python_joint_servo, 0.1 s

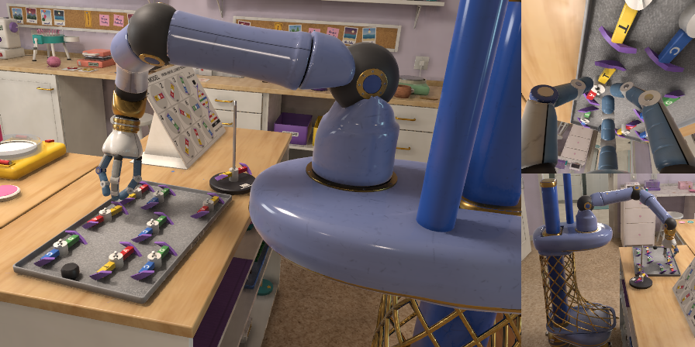R joints -14 78 -59 82 84 75 130, 585 -110 821, 7 28 -96, -97 26 0, 20, tips 0 -30 147, 10 6 147, -10 6 147. Torso joints 590. Base. Camera 83 745 1270, 17 -91 -38, -98 -20 4
arm.servo_j([-0.247, 1.360, -1.031, 1.431, 1.467, 1.307, 2.274])
arm.gripper.move(0.020)
arm.move_thumb(0.000, -0.030, 0.147)
arm.move_index(0.010, 0.006, 0.147)
arm.move_middle(-0.010, 0.006, 0.147)
torso.move(0.590)
base.move(0.000, 0.000, 0.000)

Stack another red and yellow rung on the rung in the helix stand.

arm.servo_j([-0.242, 1.362, -1.031, 1.424, 1.466, 1.309, 2.277])
arm.move_thumb(0.000, -0.031, 0.147)
base.move(-0.001, 0.009, 0.001)
